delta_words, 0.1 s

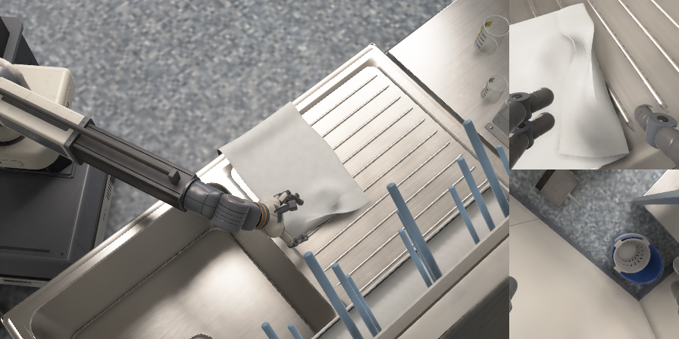R -846 1395 255, 0 100 0, 100 0 -9, 126, tips 0 -75 146, 12 74 147, -12 74 147. L 100 1470 535, 63 75 21, 20 11 -97, 67, tips 0 43 146, 12 -42 147, -12 -41 147. Camera 2418, 0 91 41, 100 0 0

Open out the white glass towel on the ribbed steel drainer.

R right 0 tipaway 0 L up 1 near 1 ccw 1 tipright 1 open 1t500500500i500500500m500500500
